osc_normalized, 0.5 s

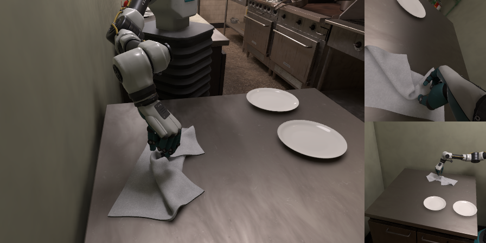R 423 -663 68, -16 -14 -98, 96 21 -19, 15, tips 15 26 124, 15 68 125, 6 44 73, -10 41 63, -22 40 57. Camera 766 -1051 487, -48 69 -54, 82 58 0

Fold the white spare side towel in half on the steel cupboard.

[0.436, 0.003, -0.058, -0.124, -0.195, -0.426, 0.70, 0.000, 0.000, 0.000, 0.000, 0.001, -0.007, 0.000, 0.000, 0.000, 0.000, 0.000, 0.011, 0.004, -0.007, 0.014]
